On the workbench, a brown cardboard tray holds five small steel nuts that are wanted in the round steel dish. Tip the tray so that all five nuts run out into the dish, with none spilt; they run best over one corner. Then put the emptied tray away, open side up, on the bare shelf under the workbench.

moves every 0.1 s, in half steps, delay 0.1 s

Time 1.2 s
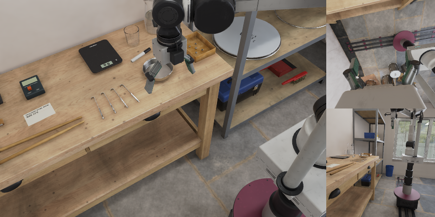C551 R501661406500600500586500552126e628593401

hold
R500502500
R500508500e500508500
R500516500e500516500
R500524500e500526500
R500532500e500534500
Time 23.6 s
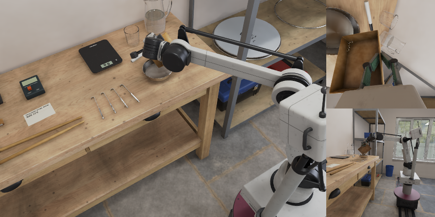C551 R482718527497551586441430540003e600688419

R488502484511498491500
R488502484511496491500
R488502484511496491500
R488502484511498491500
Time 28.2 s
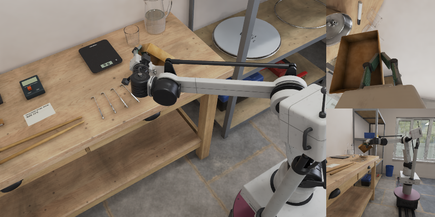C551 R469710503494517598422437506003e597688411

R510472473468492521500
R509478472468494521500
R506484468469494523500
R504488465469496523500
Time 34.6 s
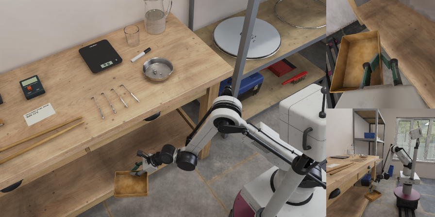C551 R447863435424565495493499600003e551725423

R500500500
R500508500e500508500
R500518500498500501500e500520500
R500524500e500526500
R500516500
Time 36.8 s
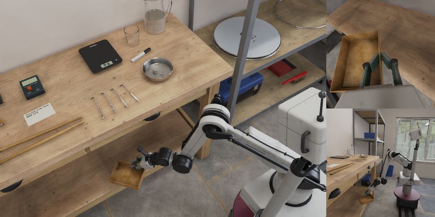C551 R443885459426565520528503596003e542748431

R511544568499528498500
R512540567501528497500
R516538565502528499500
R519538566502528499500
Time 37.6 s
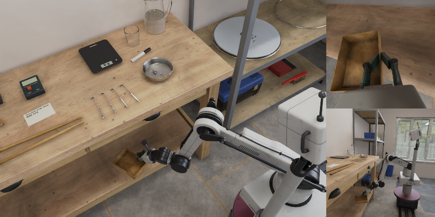C551 R448899482437565541556503583003e539759437

R533538567501528502500
R535540565500528500500
R538540563502526499500
R541540560502526499500
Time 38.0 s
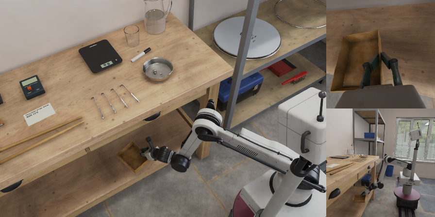C551 R454905493444565551569503572003e538766441

R540536555500524500500
R536534548500522500500
R532528541500518500500
R528522532500514500500
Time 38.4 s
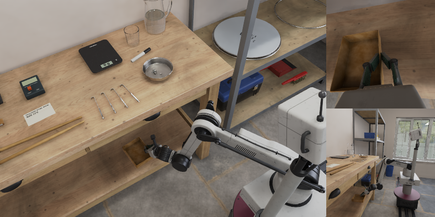C551 R461913504453564560580503560003e539774446

R522516524500512500500
R516512516
R510508508499506498500
hold
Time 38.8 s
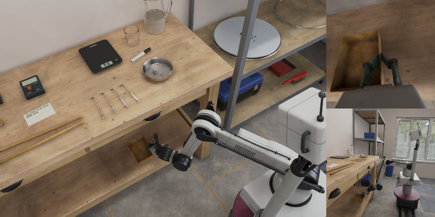C551 R465916508456564563584503555003e539776447

hold
hold
R500502500
R500504500
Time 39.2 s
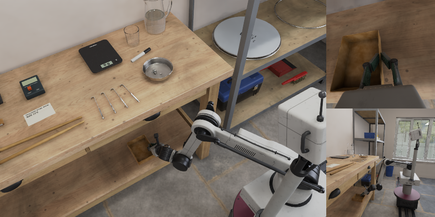C551 R465916509458565563584502554003e539776447

R501510502
R503512501
R504516502
R507518503
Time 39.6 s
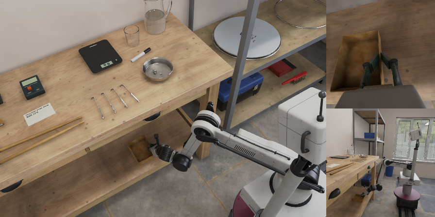C551 R466918509458565563584502554003e539777447

R508520505
R508520505
R505518504
R505516504
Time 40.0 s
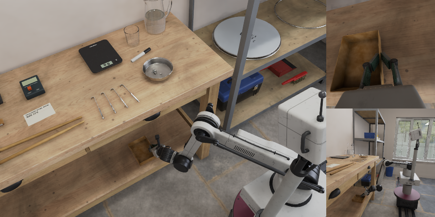C551 R467922510458565563584502554003e538781448

R504512502
R503508501
R503506501
hold
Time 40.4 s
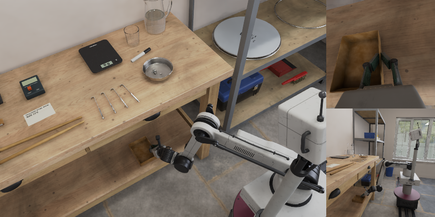C551 R467923510457565563584503554003e538783449

hold
R502504499500500500540
R502504499500500500540
R500504500499500498540
R500500500499500498540
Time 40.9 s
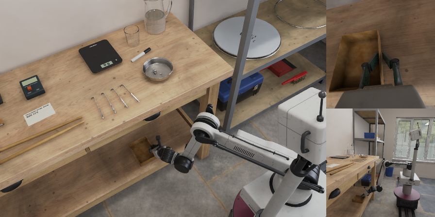C551 R468923510457564563584503554020e538783449

R500500500500500500540
R500500500500500500540
R500500500500500500540
R500500500500500500540
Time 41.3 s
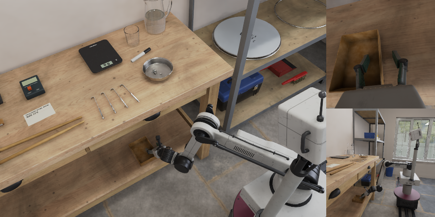C551 R468923510458565563584503554084e538783449

R500500500500500500540
R500500500500500500528
hold
hold
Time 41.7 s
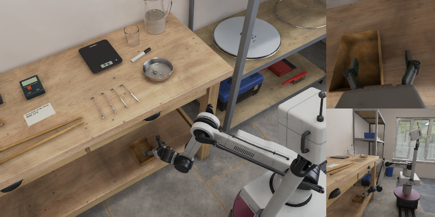C551 R468923510458565563584503554126e538783449

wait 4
R500494500
R502484499
R502466496
R503446493
R500428484
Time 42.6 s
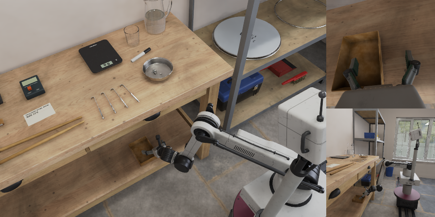C551 R468921510458565563584503554126e539780449

R498412473500496500500
R491408461500492500500
R484414454501486502500
R475424447501482502500
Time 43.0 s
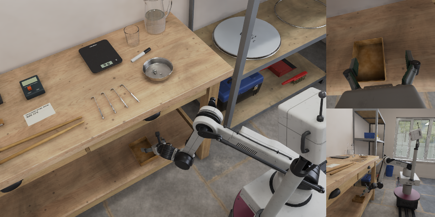C551 R467907506456565562583503556126e540766446

R472432442500478500500
R471436440500476500500
R472440438500476500500
R475444438500476500500
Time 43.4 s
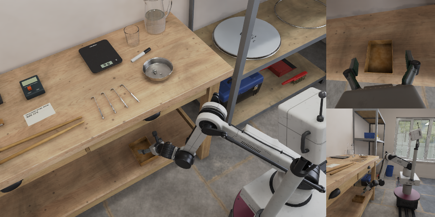C551 R463894496449565556576503565126e543754440

R477446439499476498500
R479448438499474498500
R480452435499474498500
R481454434499472498500
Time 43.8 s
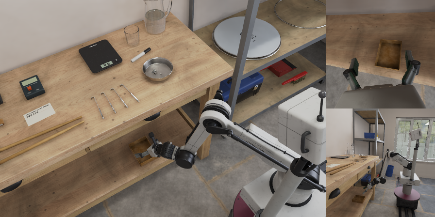C551 R458883484441566547564502577126e546742434

R482456431499472498500
R484458430499472498500
R486462429500472500500
R487464431498470501500
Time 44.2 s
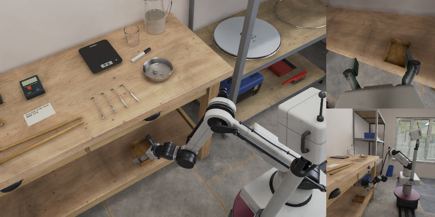C551 R456876473436567538552502585126e549736431

R485466432498470501500
R483466433498470501500
R483468433499470503500
R485472439500470504500
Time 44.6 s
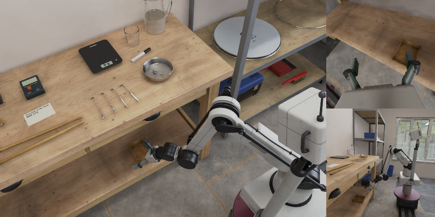C551 R453870461430567526536502593126e551731427

R487476447500474504500
R490480457499478503500
R491486466499484503500
R494490478499490503500
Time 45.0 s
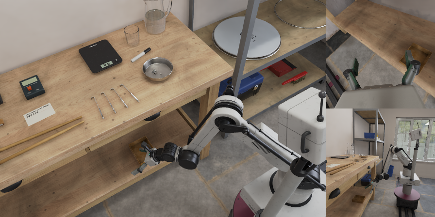C551 R451865451426565515521502598126e553727425

hold
R500498496500498500500
hold
hold
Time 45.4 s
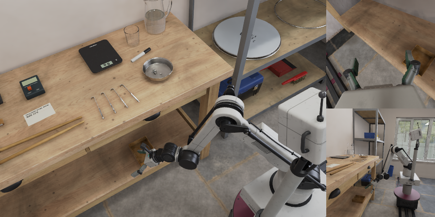C551 R450864448425565511517502599126e554727425

hold
hold
hold
hold
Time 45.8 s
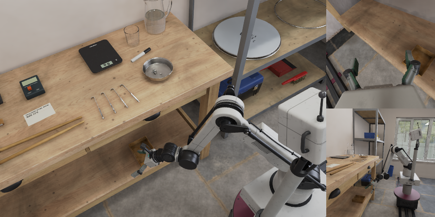C551 R450864448425565511517502599126e554727425

hold
hold
hold
hold
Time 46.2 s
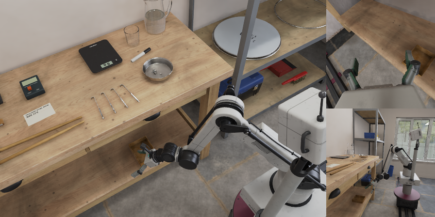C551 R450864448425565511517502599126e554727425

done
